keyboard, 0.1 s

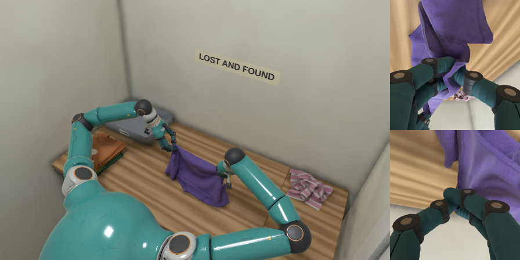R 159 910 850, -1 86 50, -100 -2 2, 0, tips 0 -4 146, 12 -5 144, -12 6 148. L -59 912 1008, 53 84 -6, 31 -14 94, 0, tips 0 5 142, 12 -8 145, -12 -8 145. Base. Camera 1885, 2 63 78, 100 -4 0

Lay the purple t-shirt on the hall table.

R> d7 f10 w9 k1 L> d6 f11 w10
